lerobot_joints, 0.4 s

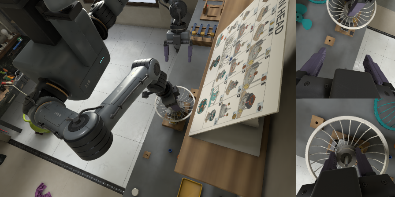R joints 112 15 -107 111 -65 2 156, 451 6 134, 23 13 -96, 50 -86 0, 47. L joints 117 66 -103 127 -63 24 79, 413 190 216, 9 -49 -87, -98 -17 0, 94. Torso joints 456. Base. Camera 631 -364 907, -34 40 -85, 91 36 -20
{"right_j1.pos": 112.2, "right_j2.pos": 15.1, "right_j3.pos": -107.4, "right_j4.pos": 111.0, "right_j5.pos": -65.3, "right_j6.pos": 1.8, "right_j7.pos": 156.1, "right_grip.pos": 50, "left_j1.pos": 117.2, "left_j2.pos": 66.5, "left_j3.pos": -103.3, "left_j4.pos": 126.6, "left_j5.pos": -62.5, "left_j6.pos": 24.1, "left_j7.pos": 79.0, "left_grip.pos": 100, "t1.pos": 456.3, "forward.pos": 0.0, "left.pos": 0.0, "turn_left.pos": 0.0}

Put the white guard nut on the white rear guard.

{"right_j1.pos": 112.0, "right_j2.pos": 15.0, "right_j3.pos": -107.8, "right_j4.pos": 111.2, "right_j5.pos": -64.8, "right_j6.pos": 1.3, "right_j7.pos": 156.2, "right_grip.pos": 66, "left_j1.pos": 117.2, "left_j2.pos": 66.5, "left_j3.pos": -103.3, "left_j4.pos": 126.6, "left_j5.pos": -62.5, "left_j6.pos": 24.0, "left_j7.pos": 79.0, "left_grip.pos": 100, "t1.pos": 456.3, "forward.pos": 0.0, "left.pos": 0.0, "turn_left.pos": 0.0}
